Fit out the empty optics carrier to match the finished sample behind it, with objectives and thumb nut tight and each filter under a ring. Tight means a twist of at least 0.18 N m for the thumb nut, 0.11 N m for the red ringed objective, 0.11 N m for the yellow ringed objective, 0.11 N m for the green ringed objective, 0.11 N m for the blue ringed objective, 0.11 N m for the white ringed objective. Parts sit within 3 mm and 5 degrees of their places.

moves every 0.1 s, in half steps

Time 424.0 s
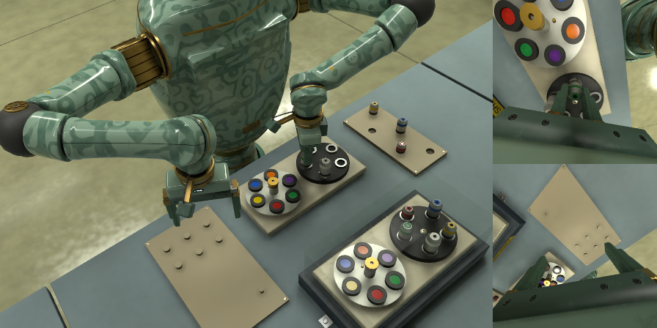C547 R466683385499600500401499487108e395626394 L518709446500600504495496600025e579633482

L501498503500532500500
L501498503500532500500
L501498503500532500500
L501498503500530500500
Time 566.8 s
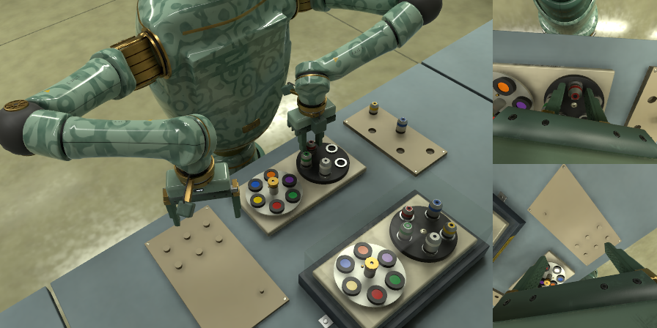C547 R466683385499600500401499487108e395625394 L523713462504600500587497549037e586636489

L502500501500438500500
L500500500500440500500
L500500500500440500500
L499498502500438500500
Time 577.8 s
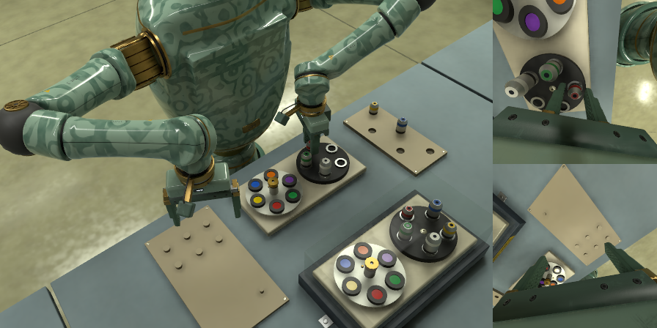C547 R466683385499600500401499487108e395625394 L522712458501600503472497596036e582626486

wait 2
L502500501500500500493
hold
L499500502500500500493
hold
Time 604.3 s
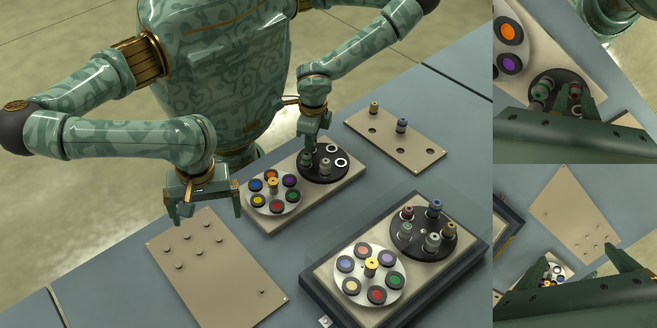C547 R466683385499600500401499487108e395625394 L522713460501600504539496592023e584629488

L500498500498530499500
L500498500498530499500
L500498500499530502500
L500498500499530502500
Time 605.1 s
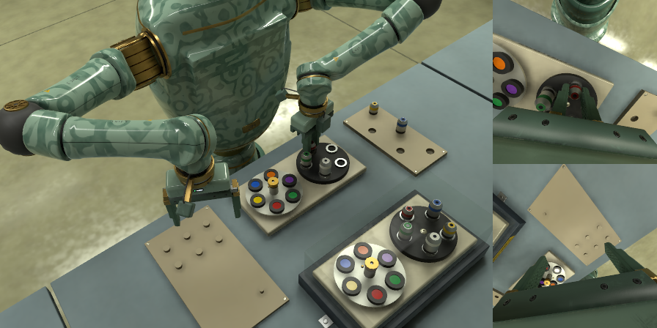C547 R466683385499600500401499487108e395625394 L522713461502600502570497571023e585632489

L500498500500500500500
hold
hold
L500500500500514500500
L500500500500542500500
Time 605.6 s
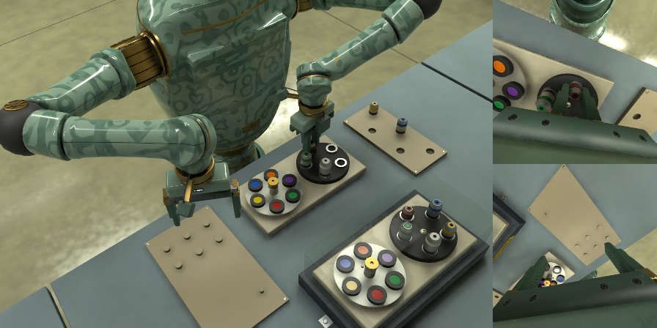C547 R466683385499600500401499487108e395625394 L522713461502600502576497565022e585632489

L499500502497564501500
L499498502497572501500
L499498502499574502500
L499498502499574502500
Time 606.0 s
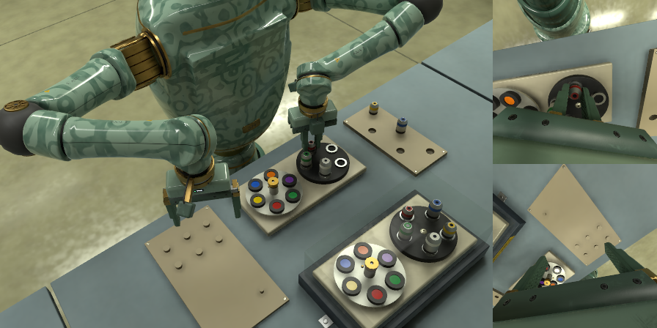C547 R466683385499600500401499487108e395625394 L523713462503600500599497516022e586636489

L499498502499574502500
L500498500499574502500
L500498500499574502500
L500500500499572502500
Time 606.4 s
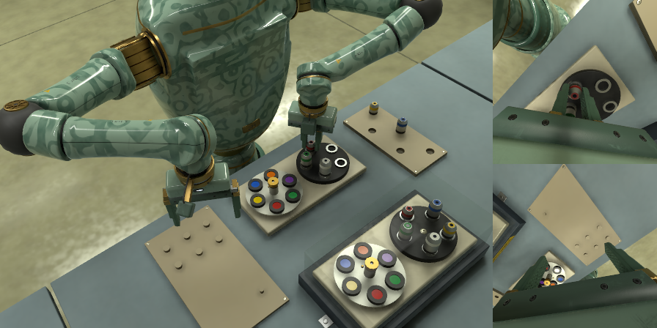C547 R466683385499600500401499487108e395625394 L525713462502600498592497461022e587640490

L500500500499572502500
L500500500499574502500
L499498502499574502500
L499498502499574502500
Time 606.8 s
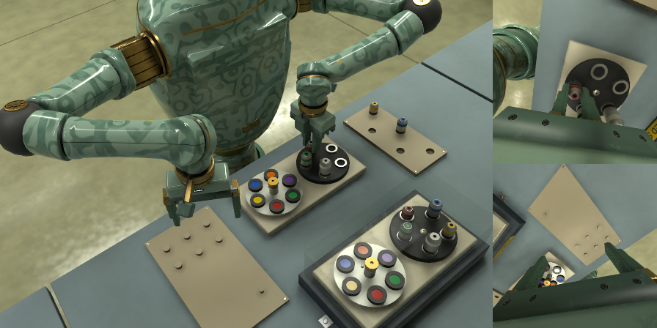C547 R466683385499600500401499487108e395625394 L526713462501600497558497419022e588643491

L499498502499574502500
L499498502499560502500
L499498502499530502500
hold
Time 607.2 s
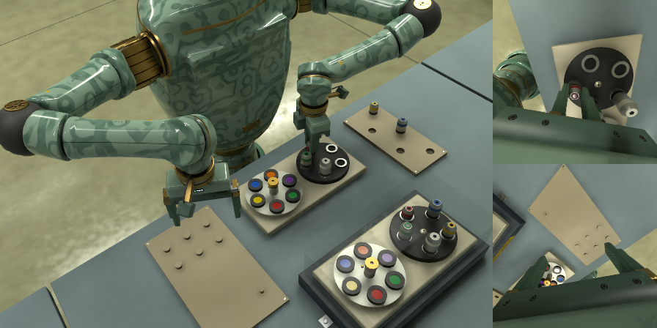C547 R466683385499600500401499487108e395625394 L527713461499600496528497404022e589646492

hold
L499500502500500500514
hold
hold
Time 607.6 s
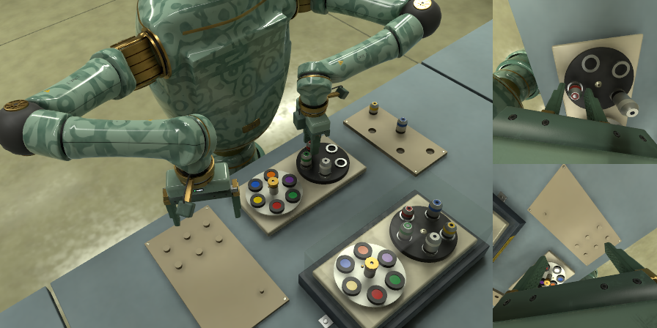C547 R466683385499600500401499487108e395625394 L527713461499600496527497404036e589646492

L500498500
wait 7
L500500500500488500500
L500500500500464500500
L499498502500446500500
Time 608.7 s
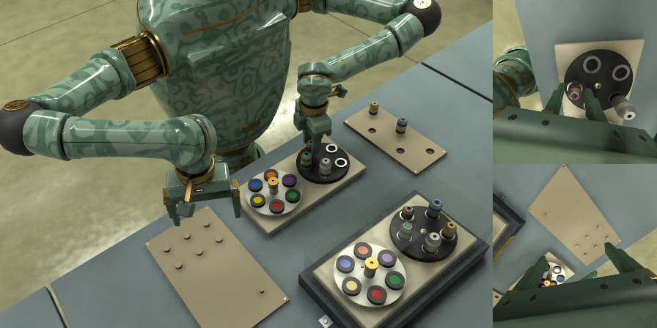C547 R466683385499600500401499487108e395625394 L527713461499600496539497408036e589646492

L499498502500440500500
L500500500501438498500
L498500499500438500500
L499500502500440500500
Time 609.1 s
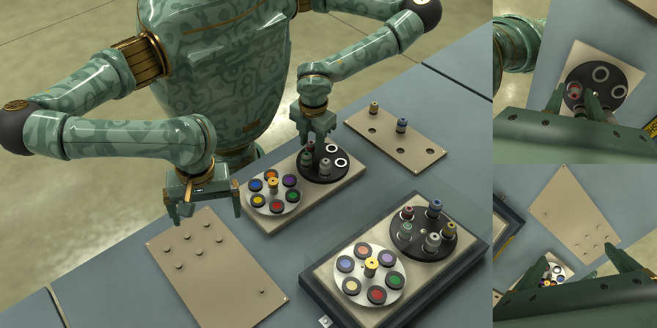C547 R466683385499600500401499487108e395625394 L526713462501600497576497435036e588643491

L499498502502440501500
L500498500502440501500
L500500500500450500500
L500500500501474498500
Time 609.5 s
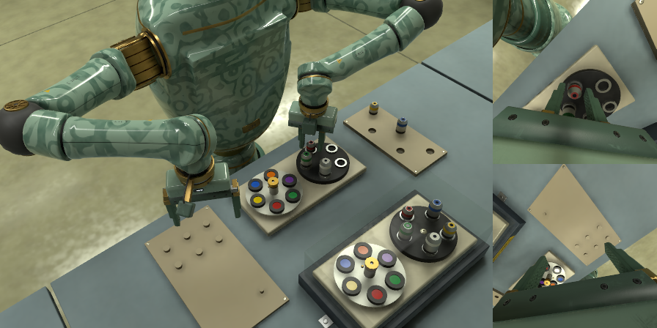C547 R466683385499600500401499487108e395625394 L525713462502600498596498473036e587640491

L499498502
L499498502500500500500
hold
hold
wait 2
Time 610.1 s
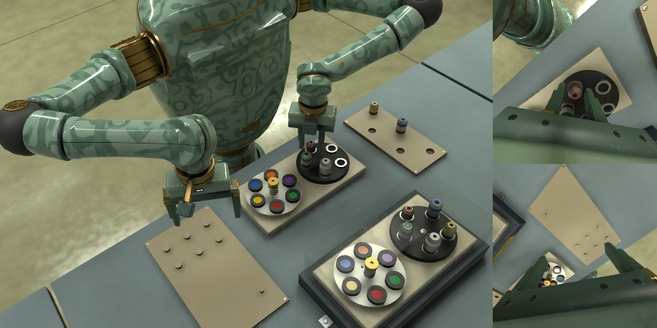C547 R466683385499600500401499487108e395625394 L524713462502600498597497476036e587639490

L501500503500500500493
hold
hold
L500498500500500500493
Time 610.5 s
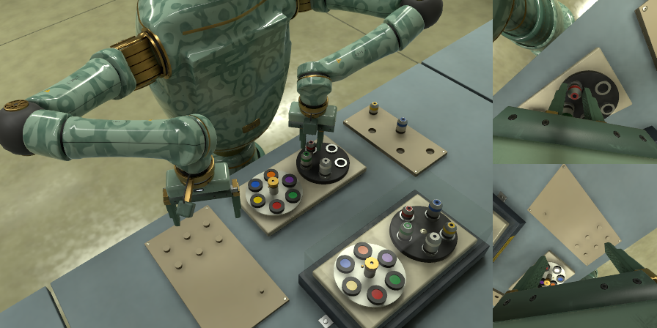C547 R466683385499600500401499487108e395625394 L525713462502600498597497476023e587639490

hold
L500498500500500500493
hold
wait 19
L499498502500504500500
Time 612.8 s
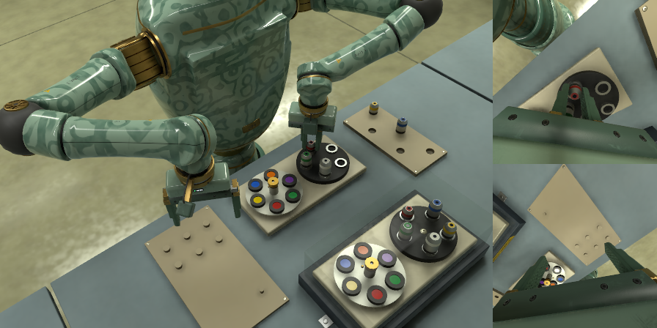C547 R466683385499600500401499487108e395625394 L525713462502600499597497476022e587639490

L499498502498512499500
L499498502500520500500
L499498502500520500500
L500498500499514502500
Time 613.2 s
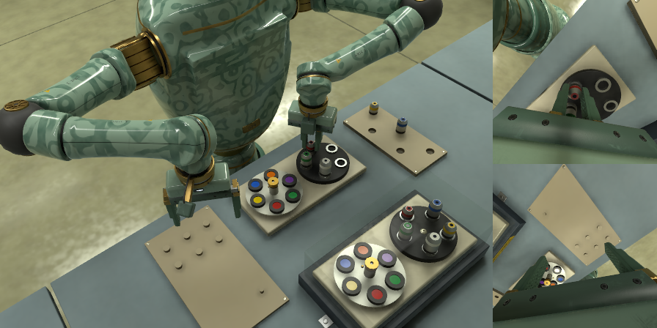C547 R466683385499600500401499487108e395625394 L525713463503600498593497464022e587640490

L500500500499510502500
L499500502500508500500
L499498502500508500500
L499498502500508500500
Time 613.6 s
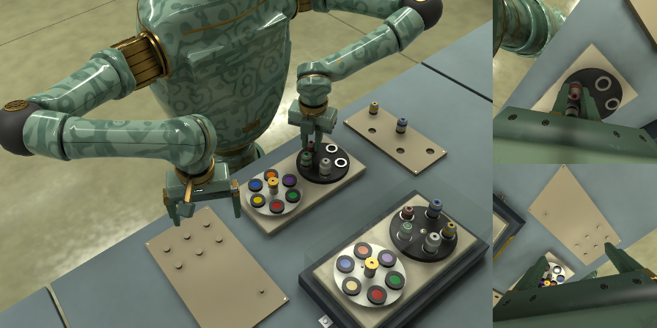C547 R466683385499600500401499487108e395625394 L525713462502600498591497459022e588640491

L499498502500508500500
L499498502500500500500
hold
hold
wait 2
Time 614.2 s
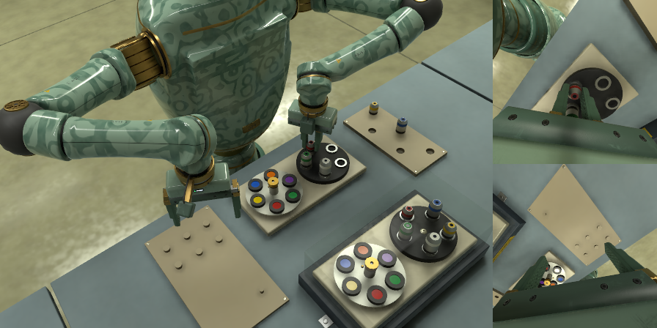C547 R466683385499600500401499487108e395625394 L525713462502600497591497458022e588641491

L499498502500498500515
L499498502500498500514
hold
L500500500
hold
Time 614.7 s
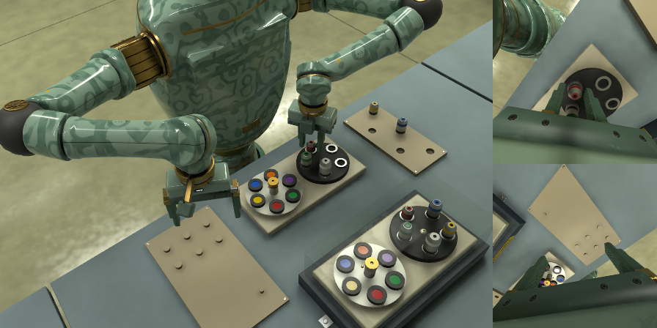C547 R466683385499600500401499487108e395625394 L525713463502600498591497459036e587640491

hold
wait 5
L500488500
L500472500
L502454501500498500500
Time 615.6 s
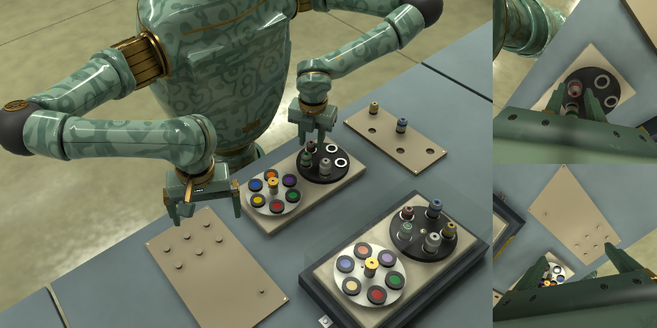C547 R466683385499600500401499487108e395625394 L525710462502600497591497459036e588638491

L507446504500492500500
L518456509500480500500
L529476514500470500500
L534490517500466500500
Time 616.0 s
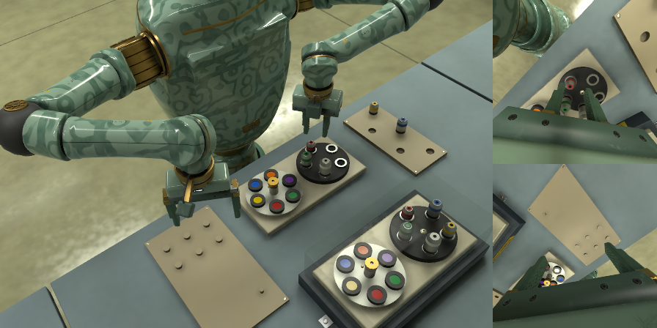C547 R466683385499600500401499487108e395625394 L528701464502600497596497472036e590631496

L534498517501466498500
L534502517501466498500
L534502517500466500500
L533502519500466500500
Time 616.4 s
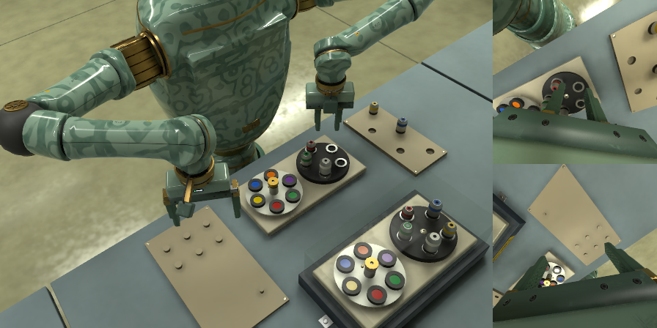C547 R466683385499600500401499487108e395625394 L535701468503600498600497498036e594630505

L533502519500468500500
L534502517501468498500
L534502517501466498500
L532502518500466500500
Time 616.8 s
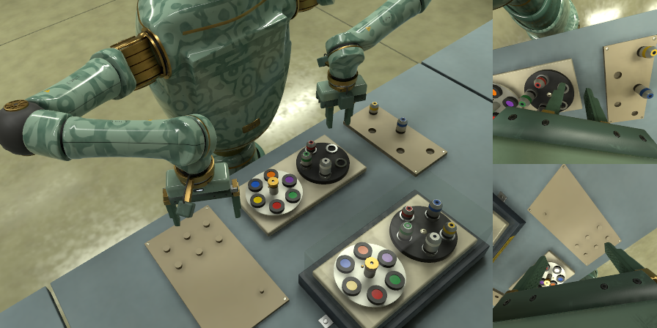C547 R466683385499600500401499487108e395625394 L542702471504600499597497523036e597629514

L532502518500466500504
L532500520501466498500
L530500519501466498500
L528502520500466500497
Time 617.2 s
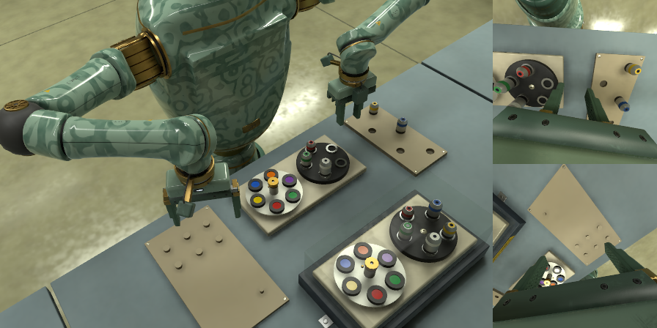C547 R466683385499600500401499487108e395625394 L549702475504600500588497547040e599630523

L528504523500466500500
L526502523500466500500
L524502522501466498500
L524502522501466498500
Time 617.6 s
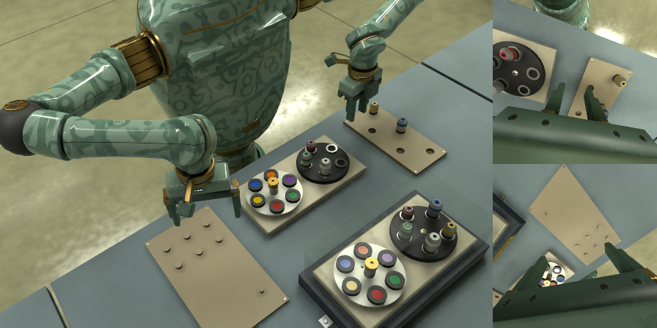C547 R466683385499600500401499487108e395625394 L554703479503600501573497568037e600631532

L523502524500468500500
L523504527500468500505
L523504527500466500500
L522504526500466500500
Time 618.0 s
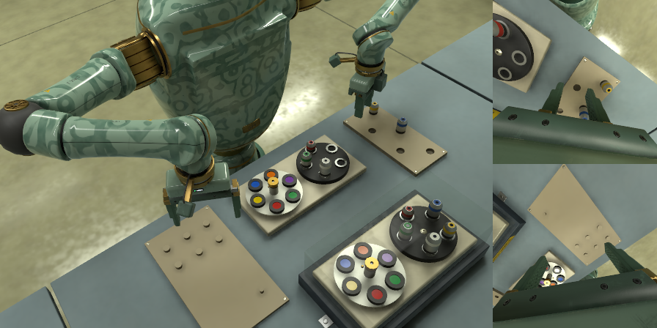C547 R466683385499600500401499487108e395625394 L559704484503600502553497585042e600633541

L522504526501466498500
L522504528501466498500
L522502528502466501500
L522502528502466501500
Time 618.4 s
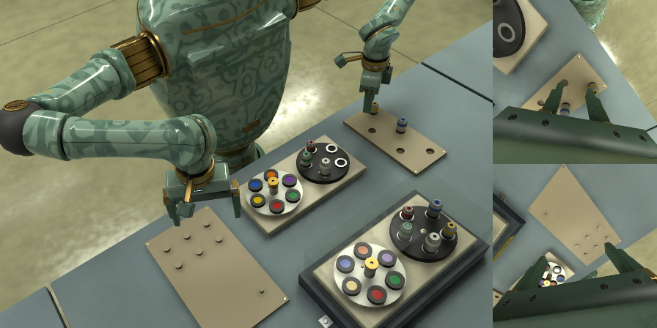C547 R466683385499600500401499487108e395625394 L564705489502600503530497595042e599635551

L522502528501466498503
L520502529501466498500
L518504528500468500500
L517510525500470500500
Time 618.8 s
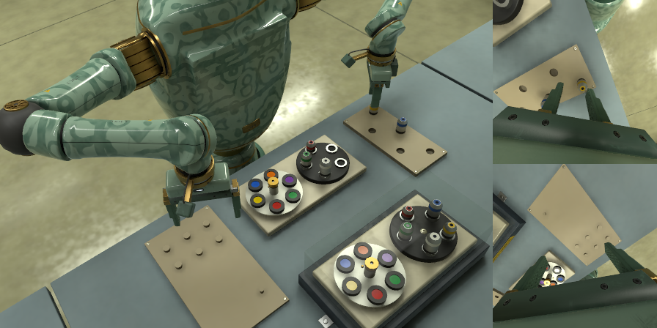C547 R466683385499600500401499487108e395625394 L568705494501600503505496600045e597639561

L516518524500474500495e488526530
L508530517501482498500e493524519
L504538509501490498500
L501534506500496500500
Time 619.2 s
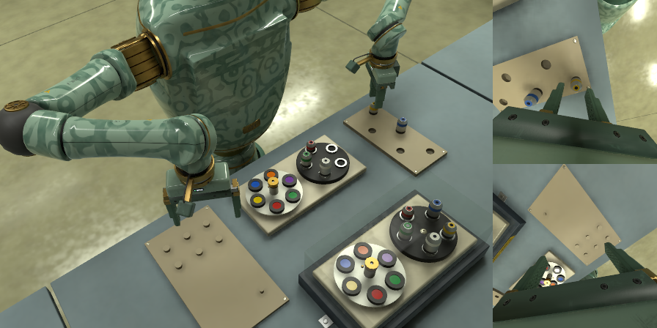C547 R466683385499600500401499487108e395625394 L570712497501600504490496599040e595643565

L500528504
L499522502
L499518502
L499510502
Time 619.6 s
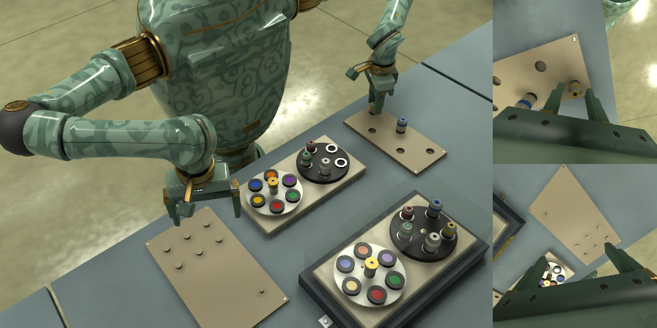C547 R466683385499600500401499487108e395626394 L571717498501600504490496599040e596645565

L499504502
L500502500
hold
hold
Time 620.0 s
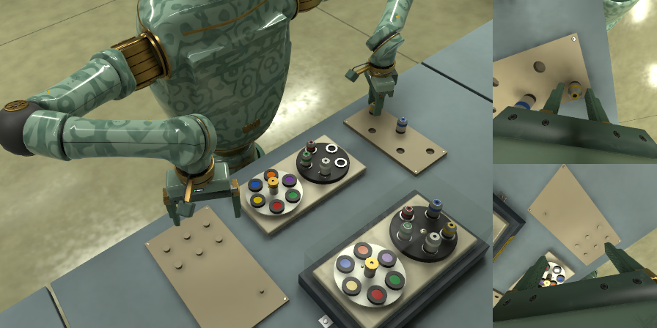C547 R466683385499600500401499487108e395626394 L571718498501600504490496599040e596645564

hold
L497500501
L497500501500500500493
hold
hold
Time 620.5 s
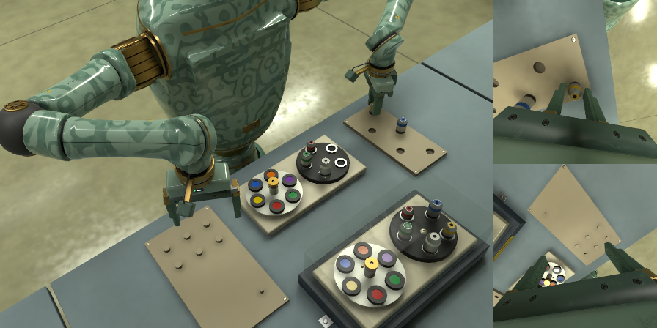C547 R466683385499600500401499487108e395626394 L570718498501600504490496599033e596645564

L500500500500500500493
hold
L499498502500500500493
L499498502
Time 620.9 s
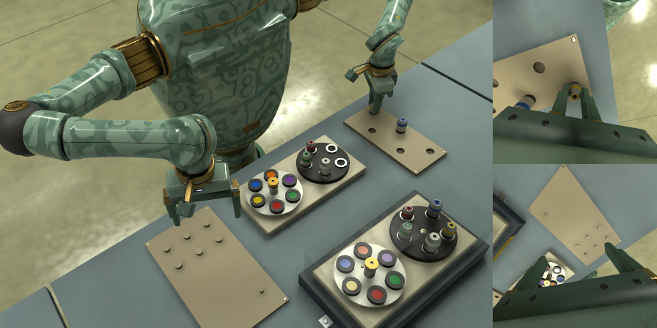C547 R466683385499600500401499487108e395626394 L570718498501600504490496599023e596645564

L500498500500500500493
hold
hold
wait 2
L499488502
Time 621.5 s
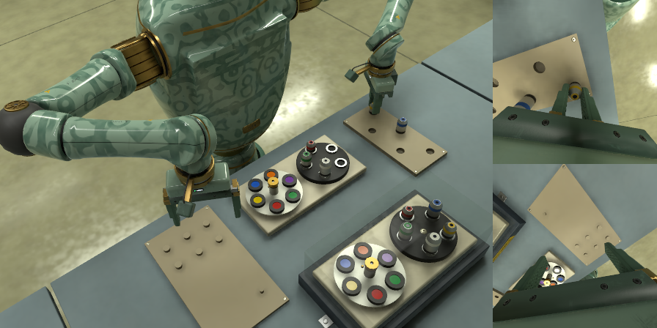C547 R466683385499600500401499487108e395626394 L570718498501600504490496599023e596645564

L499476502
L498462499
L496452491
L484454469
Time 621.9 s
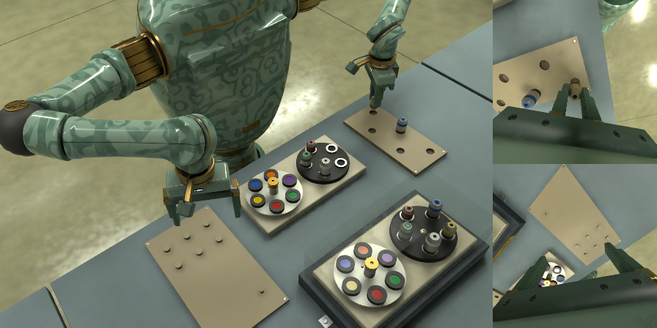C547 R466683385499600500401499487108e395626394 L570710497501600504490496599023e595643565

L473462445
L469472433
L467478429e518476407
L463482432e510480405
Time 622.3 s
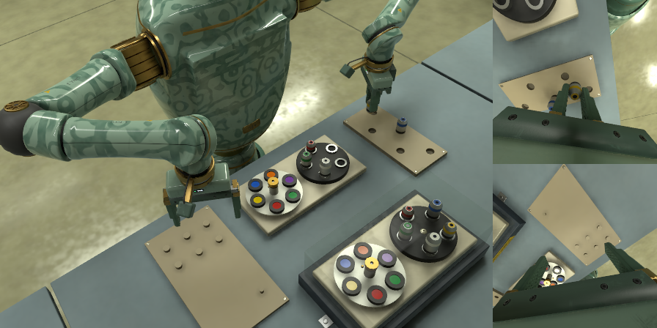C547 R466683385499600500401499487108e395625394 L564704484501600505490495599023e600637546

L460486432497498501500e503478405
L458488431
L458488431
L457490433
